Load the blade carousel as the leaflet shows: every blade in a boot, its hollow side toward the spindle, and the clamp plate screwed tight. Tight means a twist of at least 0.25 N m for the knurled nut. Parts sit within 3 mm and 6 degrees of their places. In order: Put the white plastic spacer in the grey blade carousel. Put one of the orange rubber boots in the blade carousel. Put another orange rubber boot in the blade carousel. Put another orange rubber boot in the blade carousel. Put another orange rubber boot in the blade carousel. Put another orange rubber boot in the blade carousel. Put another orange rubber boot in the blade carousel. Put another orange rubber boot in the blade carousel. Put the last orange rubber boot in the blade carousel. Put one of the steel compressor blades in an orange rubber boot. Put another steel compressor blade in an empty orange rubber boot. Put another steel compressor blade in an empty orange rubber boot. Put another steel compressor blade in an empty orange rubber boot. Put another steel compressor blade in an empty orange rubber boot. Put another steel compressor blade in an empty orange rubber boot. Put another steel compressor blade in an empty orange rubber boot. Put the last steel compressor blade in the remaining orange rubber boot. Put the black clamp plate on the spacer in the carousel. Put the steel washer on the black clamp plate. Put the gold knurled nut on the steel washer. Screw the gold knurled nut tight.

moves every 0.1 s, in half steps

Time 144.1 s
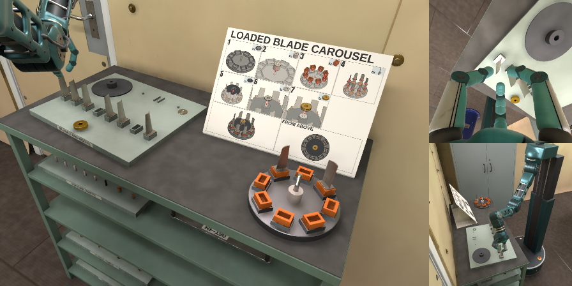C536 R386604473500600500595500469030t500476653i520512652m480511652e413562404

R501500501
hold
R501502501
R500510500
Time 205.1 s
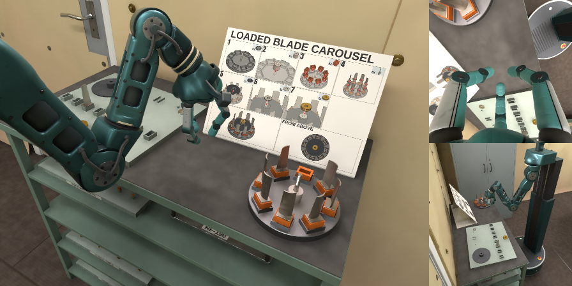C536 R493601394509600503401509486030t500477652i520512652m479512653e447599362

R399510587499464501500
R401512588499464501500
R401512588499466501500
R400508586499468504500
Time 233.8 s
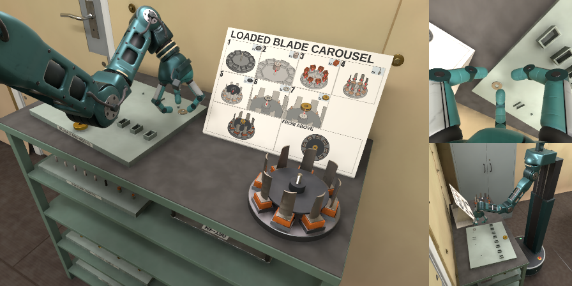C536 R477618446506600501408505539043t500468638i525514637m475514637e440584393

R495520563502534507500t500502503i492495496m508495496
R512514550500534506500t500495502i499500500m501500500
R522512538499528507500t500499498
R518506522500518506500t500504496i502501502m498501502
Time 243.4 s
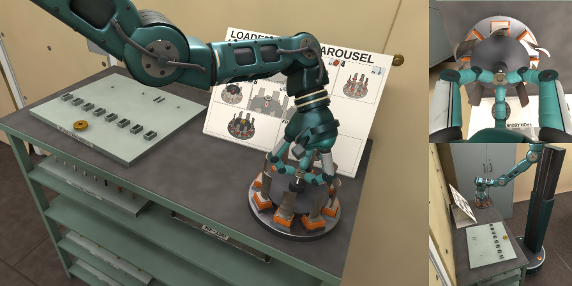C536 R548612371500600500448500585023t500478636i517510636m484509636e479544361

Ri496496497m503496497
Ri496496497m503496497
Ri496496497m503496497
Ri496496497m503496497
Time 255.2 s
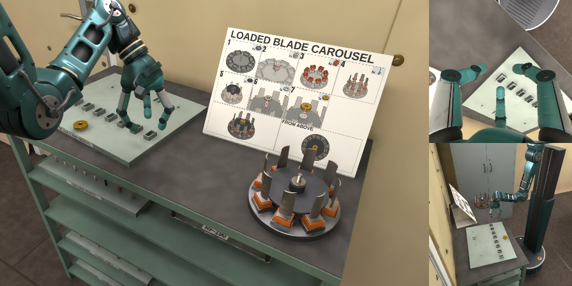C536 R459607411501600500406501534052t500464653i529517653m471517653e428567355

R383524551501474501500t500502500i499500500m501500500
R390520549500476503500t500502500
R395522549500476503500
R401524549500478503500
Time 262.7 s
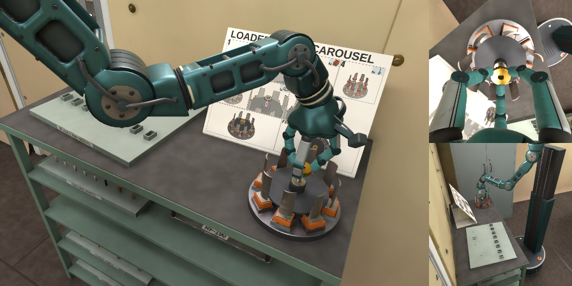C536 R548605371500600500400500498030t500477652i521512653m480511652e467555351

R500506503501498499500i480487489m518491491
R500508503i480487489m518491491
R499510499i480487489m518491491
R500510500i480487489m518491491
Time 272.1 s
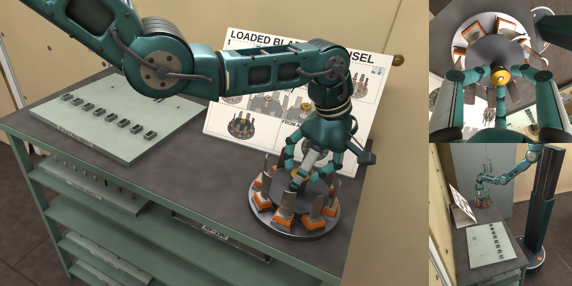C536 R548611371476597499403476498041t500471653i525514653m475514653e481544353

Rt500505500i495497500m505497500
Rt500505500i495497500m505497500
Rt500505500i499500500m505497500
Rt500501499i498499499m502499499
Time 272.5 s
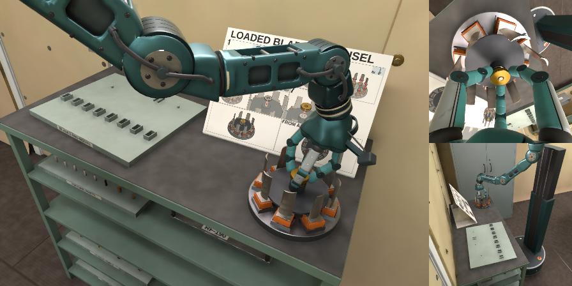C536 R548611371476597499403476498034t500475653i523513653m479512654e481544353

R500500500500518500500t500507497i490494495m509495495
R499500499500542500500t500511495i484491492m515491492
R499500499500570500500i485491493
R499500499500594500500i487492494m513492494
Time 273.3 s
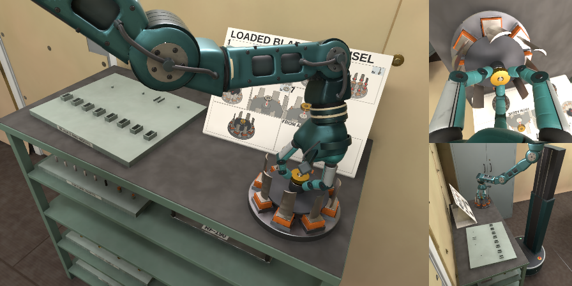C536 R548611371492597523464476590031t500475652i520512652m480512652e483542355

R497498500499610501500
R497498500500610500500
R496498502500610500500
R496498502501610501500
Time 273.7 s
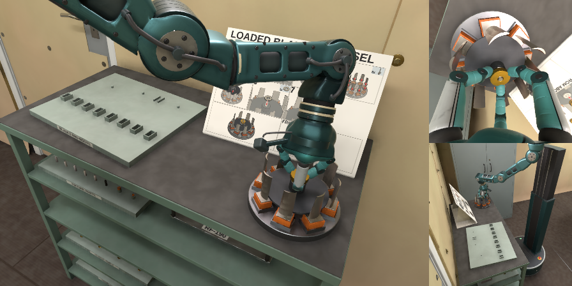C536 R548611371511597521541476588031t500475652i520512652m480512652e486539356

R497498503501610501500
R497498503500610500500
R497498503500610500500
R499498504503610500500
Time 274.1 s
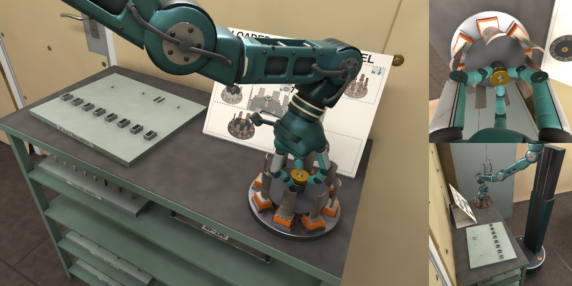C536 R548611371523597507592476529031t500475652i520512652m480512652e488536355

R499498504503610500500
R499498504500610500500
R500500506500610500500
R500498506501610499500
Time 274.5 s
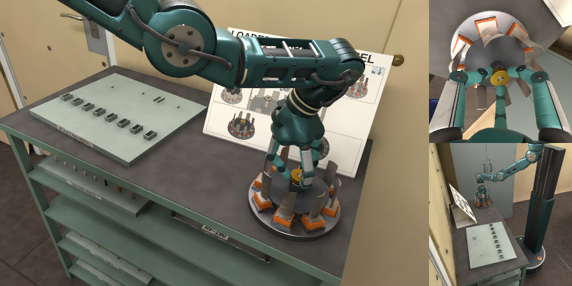C536 R547611371521597487584475452031t500475652i520512652m480512652e488537354

R500498506501610499500
R503498505501610499500
R503498505501610499500
R503498503501610499500
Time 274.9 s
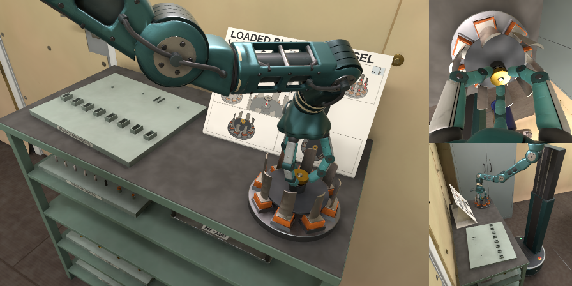C536 R547611371505597476522475406031t500476652i521512652m480512652e486540353

R503498503500610497500
R504498501500610497500
R504498501500610497500
R503498500500610497500
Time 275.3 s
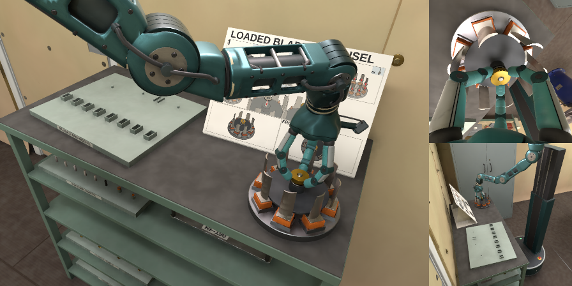C536 R548611371486597480446476419031t500476652i521512652m480512652e483543352

R503498500499594499500
R503498500499574499500
R503498500497546497500
R501498501497520497500
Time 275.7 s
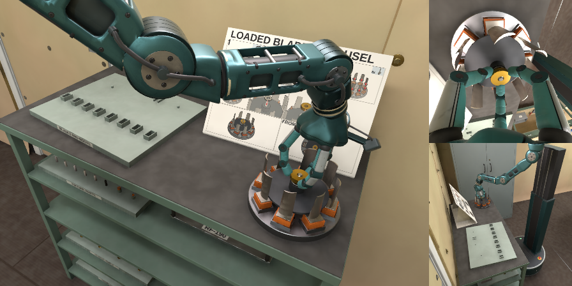C536 R548612371479597488416476451031t500476652i521512652m480512652e482544352

hold
hold
R500500500500500500500
hold
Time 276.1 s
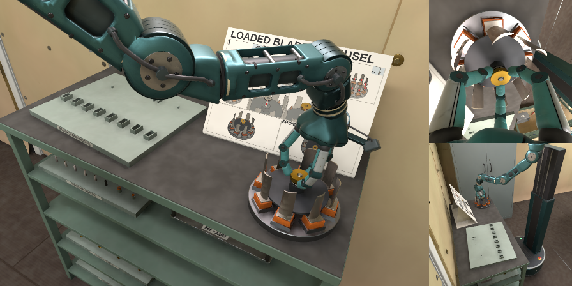C536 R548612371479597489415476453031t500476652i521512652m480512652e481544352

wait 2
Rt500511496i486491494m514491493
R500498500499498499500t500504499i495497498m505497498
R500500500t500499500i501500500m499500500
R500500500497494500500t500499500m499501500
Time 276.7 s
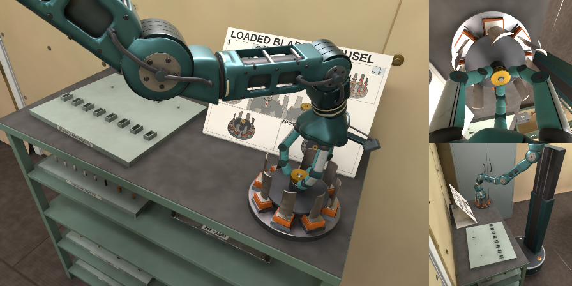C536 R548611371479597489415477453034t500474652i522513653m479512653e481545352

R500500500497474500500t500498500i501501500m499501500
R500500500500448500500t500498500i501501500m498501500
R499500501500420500500t500495500i504502500m495503500
R496498502499400501500t500495500
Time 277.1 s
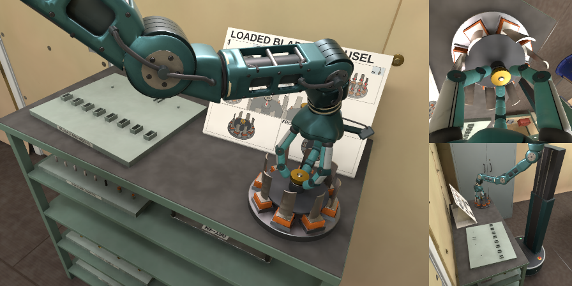C536 R548611371486597480445476420041t500471652i525514653m476514653e482544352

R496500502500392500500
R497500500500390500500t500499500
R496500499500390500500
R497498497500390500500
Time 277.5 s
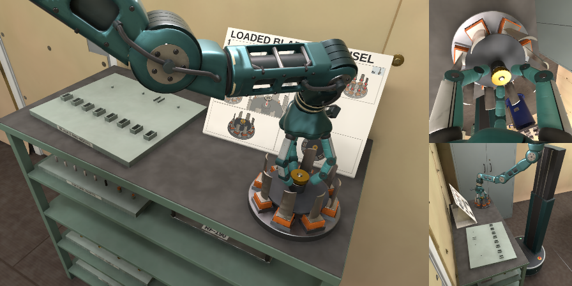C536 R547611371506597476521475405046t500468653i527516653m473515653e484542352

R497500497500390500500
R497500497499390501500
R499500499499390501500
R500500497499392501500
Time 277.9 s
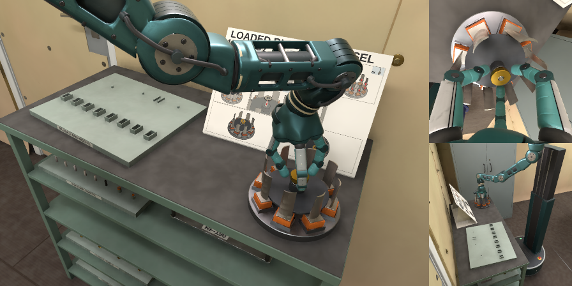C536 R547611371522597487583475451046t500468653i527516653m473515653e486539353

R500500497499392501500
R500498497499390501500
R499500499500390500500
R500500500500390500500
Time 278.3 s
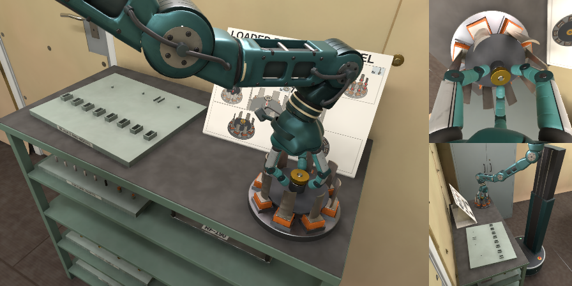C536 R547611370525597504595475518046t500468653i527516653m473515653e488537354

R500500500499390501500
R503500500499390501500
R503500500500390500500
R503500500500390500500
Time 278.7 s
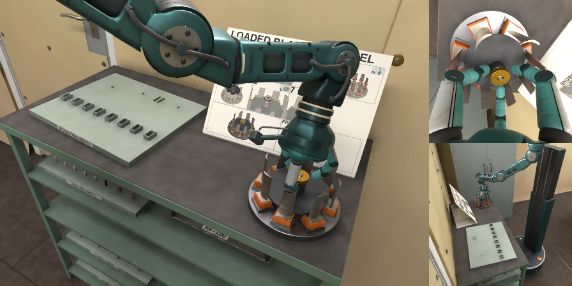C536 R548611371511597522543475587046t500468653i527516653m473515653e487537355

R501500499499390499500
R501498499499390499500
R501500501499390499500
R503500503500390500500
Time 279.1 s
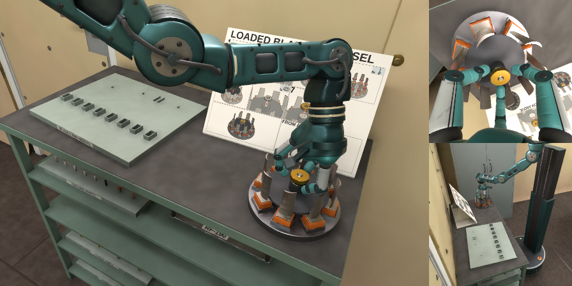C536 R548611371492597523466476591046t500468653i527516653m473515653e484541355

R503500503500390500500
R501500501499390499500
R500502503499390499500
R500500503500394500500
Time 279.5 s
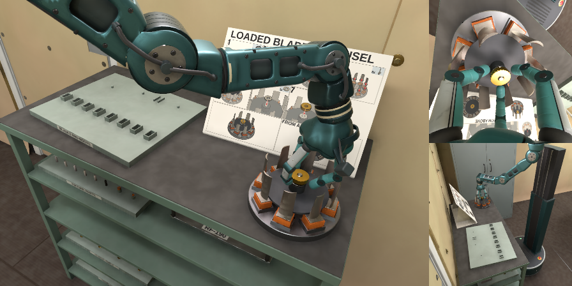C536 R548611371477597509410476537046t500468653i527516653m473515653e482543354

R500498500500412500500
R500500497501434499500
R500502497501464499500
R500500500500488500500
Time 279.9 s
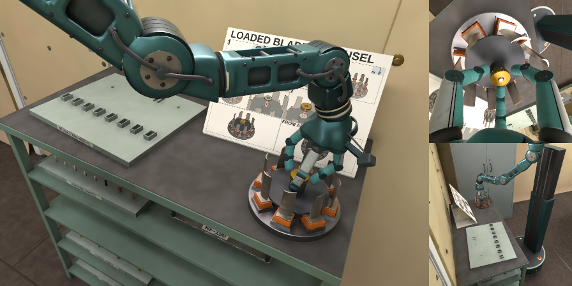C536 R548612370476597499403476499046t500468653i527516653m473515653e481544353

R500498500500498500500
hold
hold
Rt500503500i497498500m503498500
Rt500505500i495497500m505497500
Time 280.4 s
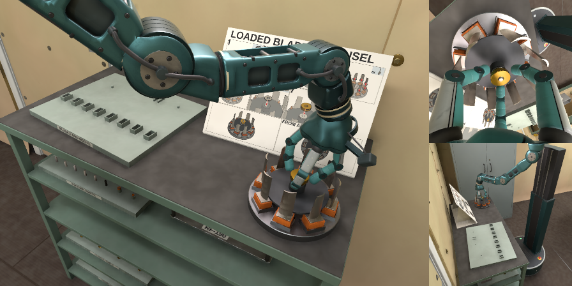C536 R548611370476597499403476498043t500470652i526515653m474515653e481544353

Rt500505500
Rt500505500i495497500m505497500
Rt500505500i495497500m505497500
Rt500501500i495497500m501499500
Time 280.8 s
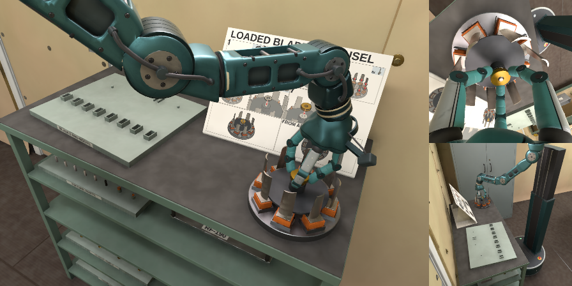C536 R548611370476597499403476498034t500474653i521512654m478513654e481544353

Rt500504499i495497498m505497498
Rt500509496i488493494m513493494
Rt500515493i483490490m519489490
Rt500512495i487492493m515491492
R499500501500504500500t500511496
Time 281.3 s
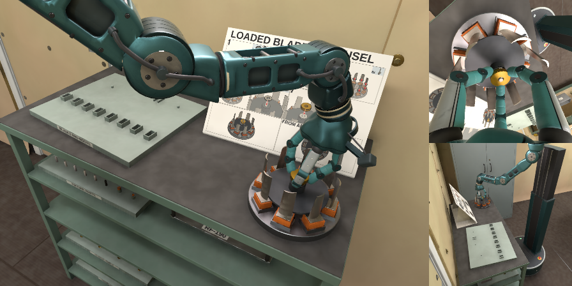C536 R548612370476597499403476498031t500476652i520511652m479512653e481544353

R499498499500524500500t500510496m515491493
R499498499500550500500
R497498497500580500500t500511495i486492493
R497498497500600500500
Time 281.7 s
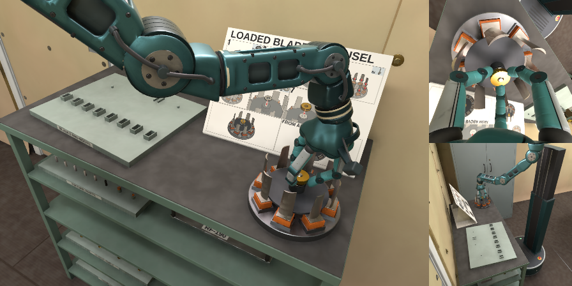C536 R548612370478597510412476541031t500475652i520511652m479512653e481544353

R497498497500608500500t500513495i484491492m517490491
R497498497500610500500t500514494i483490491m519488490
R496498499500610500500t500515494i482490490m520488489
R497496500500610500500i482490490m520488489
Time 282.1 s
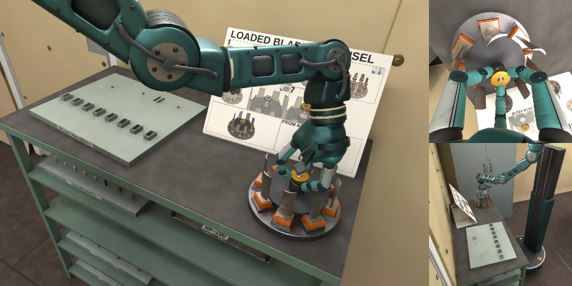C536 R547612370491597522460476588031t500476652i519511652m479512653e483542355

R497496500500610500500i482490490m520488489
R499498501500610500500
R497498503501610501500
R497498503501610501500
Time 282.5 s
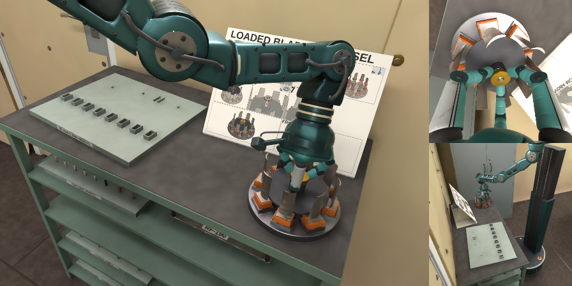C536 R547612370512597521547476585030t500476652i519511652m479512653e486539355

R500498503501610501500
R500498503501610501500
R500496503500610500500
R500498503501610499500
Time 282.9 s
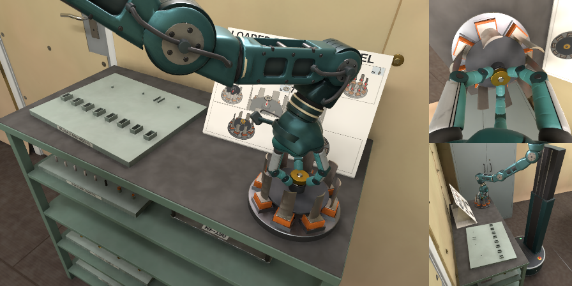C536 R547612371524597505594476524030t500476652i519511652m479512653e488536355

R502498504501610499500
R503498503501610499500
R503498503503610500500
R501498501501610499500
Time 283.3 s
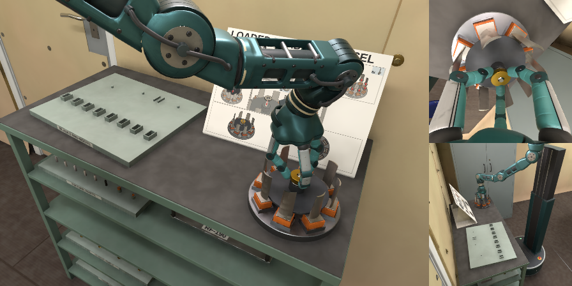C536 R547612371521597488587476456030t500476652i520511652m479512653e488537354

R503498500501612499500
R503498500501612499500
R503498500501612499500
R501498499500610497500i481490490m520488489
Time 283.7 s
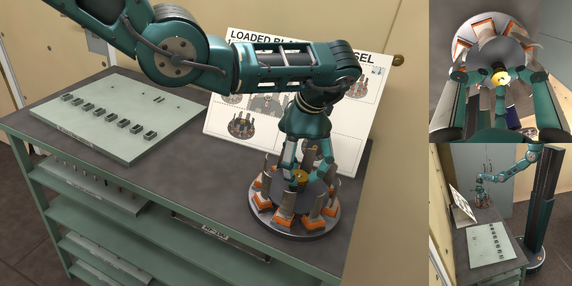C536 R548612371503597476517476405030t500476652i520511652m479512653e486540353

R503498497500610497500i481490490m520488489
R501500496500612497500i481490490m520488489
R501498496500612497500i481490490m520488489
R500498494500608497500i481491490m520488489
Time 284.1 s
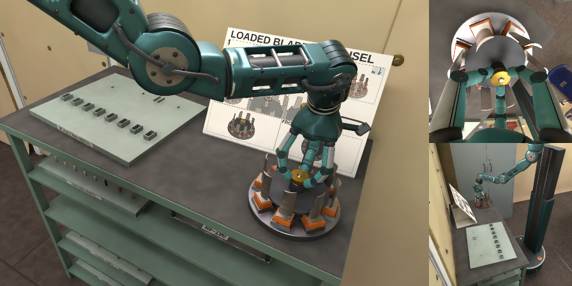C536 R548612371485597481442475422030t500476652i520511652m479512653e483543352

R500500497500590497500i481491490m520488489
R500498497499566499500i481491490m520488489
R499498499499536499500t500513494i480491490m520488489
Ri480491490m520488489
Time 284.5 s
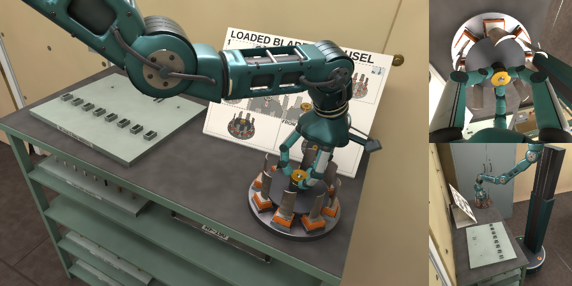C536 R548612371479597489416476452030t500476652i520511652m479512653e482544352

R499498499499502499500i480491490m520488489
Ri480491490m520488489
Rt500510496i485493493m516491492
R497498500t500503499i495498498m506497498
Rt500499500i501500500m499500500
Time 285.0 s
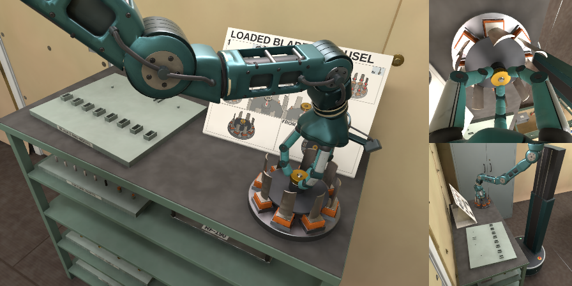C536 R548612371479597488415476453031t500476652i520512652m479512653e482544352

R497500500t500499500i501501500
R497500500500496500500t500498500i501501500m499501500
R496500502500474500500t500498500i502501500m498501500
R496500502500450500500t500495500i505503500m495503500
R496500502500422500500t500495500i506503500
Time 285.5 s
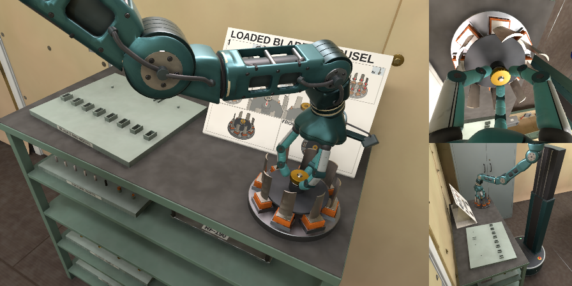C536 R548612371481597486422476442037t500472652i523513653m477514653e482544352

R499500501500400500500i504502500
R499500501500392500500t500499500
R497500500500390500500
R497498500500390500500
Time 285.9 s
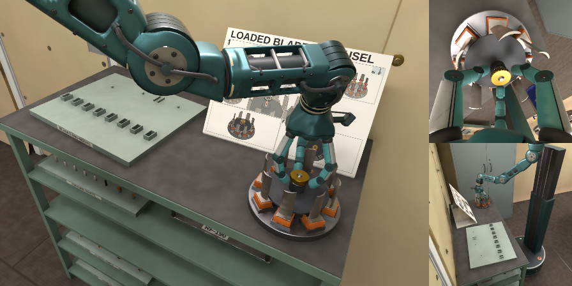C536 R547612371498597476491475403046t500468652i527516653m472516653e483542352

R499498499500390500500
R499500499500390500500
R499500499500390500500
R499500499499392501500
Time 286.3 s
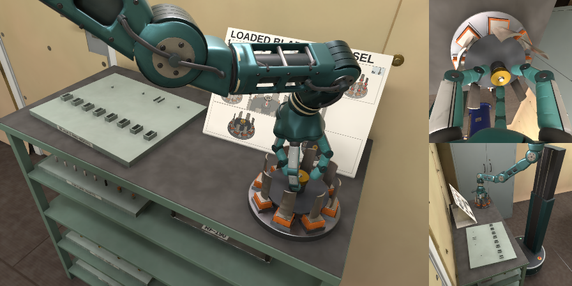C536 R547612371515597480557475421046t500469652i527516653m472516653e486540353

R497500497499390501500
R500498497499390501500
R500498497499390501500
R499500499500390500500
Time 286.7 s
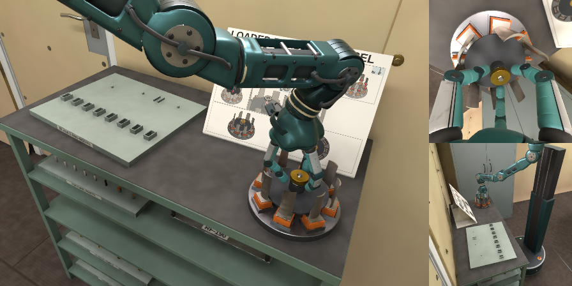C536 R547612370525597499597475498046t500469652i527516653m472516653e488537354

R499500499500390500500
R501500499499392501500
R503500500499390501500
R503500500500390500500
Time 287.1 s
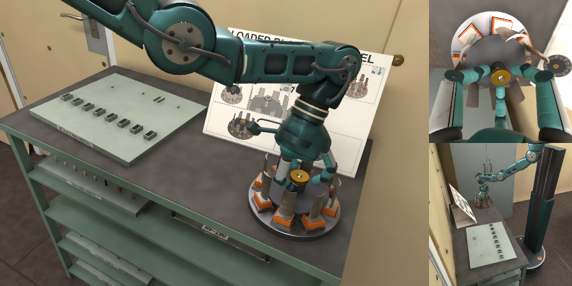C536 R548612370517597518568476569046t500469652i527516653m472516653e488536355

R501500499500390500500
R501500499499390499500
R500500500499390499500
R501498501500390500500
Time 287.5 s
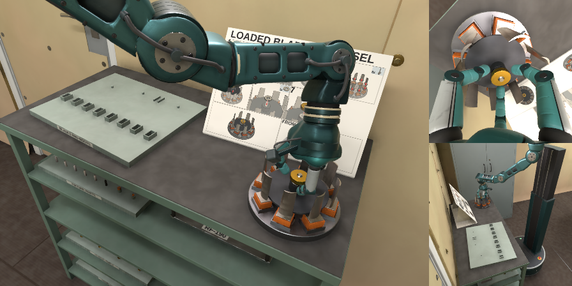C536 R548612370499597524495476597046t500469652i527516653m472516653e485540355

R501498501500390500500
R503500503499390499500
R503502503499390499500
R502500504500390500500
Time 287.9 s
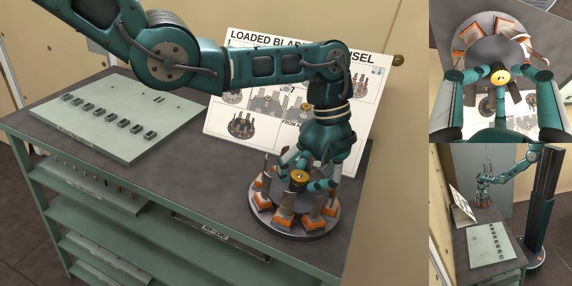C536 R548612371481597515426476562046t500469652i527516653m472516653e483542355

R502498504500394500500
R500498503501412499500
R500500500501434499500
R499500499500464500500
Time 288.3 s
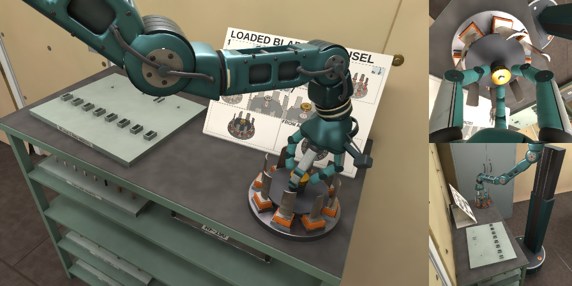C536 R548612371476597501403476503046t500469652i527516653m472516653e481544353

R500500500500488500500
hold
hold
Rt500502501i497498500m503498500
Rt500504501i495497500m505497500
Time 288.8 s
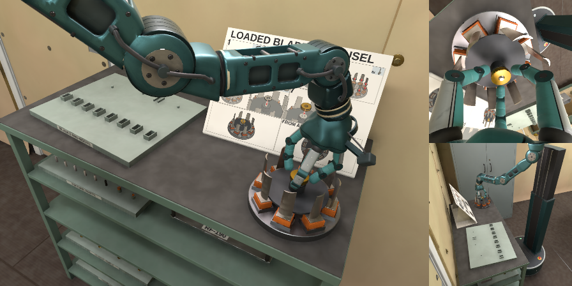C536 R548612371476597499403476498044t500470653i526515653m473515653e481544353

Rt500505500
Rt500506500i495497500m505497500
Rt500506500i495497500m505497500
Rt500506500i499500500m505497500
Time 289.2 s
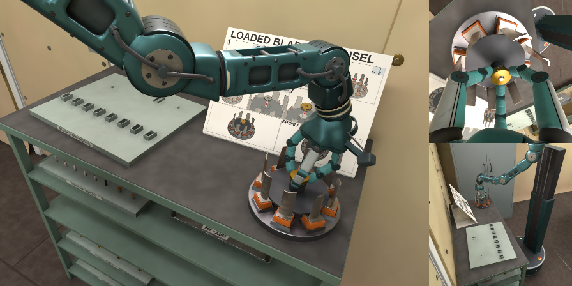C536 R548612371476597499403476498034t500475653i522513653m478513653e481544353

R500500500500504500500t500504498i496498498m504497498
R499500499500524500500t500509495i488493494m511493494
R497502497500550500500t500512494i483490492m515491492
R498502496500578500500i485491493m514492493
